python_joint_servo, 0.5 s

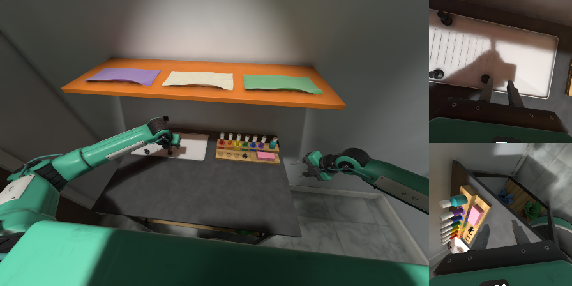R joints 42 76 -63 118 -106 48 85, 513 -342 95, 35 35 -87, -62 -61 -50, 50. L joints 49 51 -63 107 -131 77 51, 605 272 73, 35 -1 -94, -1 -100 1, 31. Torso joints 661. Base. Head 6 49. Camera 132 7 669, 65 7 -75, 10 -100 0
right.servo_j([0.731, 1.331, -1.094, 2.051, -1.847, 0.833, 1.477])
right.gripper.move(0.050)
left.servo_j([0.856, 0.882, -1.101, 1.867, -2.287, 1.352, 0.896])
left.gripper.move(0.031)
torso.move(0.661)
base.move(0.000, 0.000, 0.000)
head.move(0.100, 0.849)

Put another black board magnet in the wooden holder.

right.servo_j([0.732, 1.331, -1.094, 2.051, -1.848, 0.834, 1.478])
left.servo_j([0.820, 0.944, -1.093, 1.838, -2.272, 1.282, 0.834])
left.gripper.move(0.035)
